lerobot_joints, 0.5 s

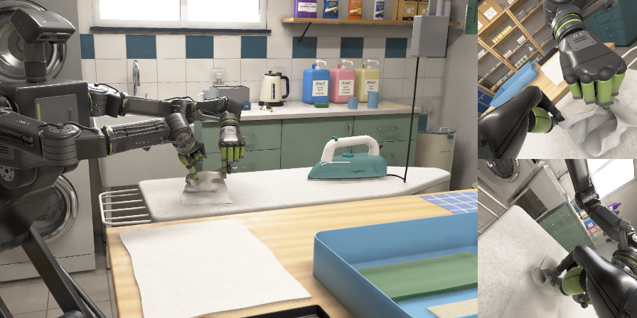R joints 82 5 -80 64 117 -61 -77, 496 151 64, 17 30 -94, -52 83 18, 0, tips 12 38 125, 17 51 125, 7 45 63, -10 43 56, -22 42 51. L joints 75 48 -66 80 104 -59 -33, 583 190 80, 8 -18 -98, -53 83 -19, 0, tips 5 -48 122, 19 -40 121, 7 -46 63, -10 -43 56, -22 -42 51. Torso joints 379. Camera 1248 -1046 462, -44 87 -24, 89 45 1
{"right_j1.pos": 81.5, "right_j2.pos": 4.9, "right_j3.pos": -79.6, "right_j4.pos": 63.9, "right_j5.pos": 116.9, "right_j6.pos": -61.3, "right_j7.pos": -77.5, "right_grip.pos": 0, "right_thumb_x.pos": 12.0, "right_thumb_y.pos": 38.4, "right_thumb_z.pos": 124.7, "right_index_x.pos": 17.3, "right_index_y.pos": 50.5, "right_index_z.pos": 125.4, "right_middle_x.pos": 6.7, "right_middle_y.pos": 44.9, "right_middle_z.pos": 62.6, "right_ring_x.pos": -10.0, "right_ring_y.pos": 43.1, "right_ring_z.pos": 55.9, "right_little_x.pos": -21.6, "right_little_y.pos": 41.8, "right_little_z.pos": 51.0, "left_j1.pos": 74.8, "left_j2.pos": 47.8, "left_j3.pos": -66.4, "left_j4.pos": 80.3, "left_j5.pos": 103.6, "left_j6.pos": -58.8, "left_j7.pos": -33.1, "left_grip.pos": 0, "left_thumb_x.pos": 5.0, "left_thumb_y.pos": -48.3, "left_thumb_z.pos": 121.7, "left_index_x.pos": 19.0, "left_index_y.pos": -39.5, "left_index_z.pos": 121.2, "left_middle_x.pos": 6.5, "left_middle_y.pos": -45.5, "left_middle_z.pos": 62.6, "left_ring_x.pos": -9.9, "left_ring_y.pos": -42.7, "left_ring_z.pos": 56.0, "left_little_x.pos": -21.7, "left_little_y.pos": -41.5, "left_little_z.pos": 51.1, "t1.pos": 379.2}

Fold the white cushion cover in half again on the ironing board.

{"right_j1.pos": 78.1, "right_j2.pos": 6.7, "right_j3.pos": -78.6, "right_j4.pos": 60.8, "right_j5.pos": 117.6, "right_j6.pos": -62.6, "right_j7.pos": -83.1, "right_grip.pos": 0, "right_thumb_x.pos": 17.2, "right_thumb_y.pos": 61.4, "right_thumb_z.pos": 116.0, "right_index_x.pos": 20.6, "right_index_y.pos": 29.4, "right_index_z.pos": 115.6, "right_middle_x.pos": 6.7, "right_middle_y.pos": 44.7, "right_middle_z.pos": 63.2, "right_ring_x.pos": -10.1, "right_ring_y.pos": 42.8, "right_ring_z.pos": 55.8, "right_little_x.pos": -21.2, "right_little_y.pos": 41.4, "right_little_z.pos": 51.2, "left_j1.pos": 71.5, "left_j2.pos": 41.5, "left_j3.pos": -67.7, "left_j4.pos": 74.3, "left_j5.pos": 103.2, "left_j6.pos": -53.1, "left_j7.pos": -37.1, "left_grip.pos": 0, "left_thumb_x.pos": 17.0, "left_thumb_y.pos": -64.5, "left_thumb_z.pos": 115.5, "left_index_x.pos": 20.6, "left_index_y.pos": -29.8, "left_index_z.pos": 115.9, "left_middle_x.pos": 6.6, "left_middle_y.pos": -44.4, "left_middle_z.pos": 62.9, "left_ring_x.pos": -10.0, "left_ring_y.pos": -42.9, "left_ring_z.pos": 55.9, "left_little_x.pos": -21.4, "left_little_y.pos": -41.5, "left_little_z.pos": 51.0, "t1.pos": 378.9}
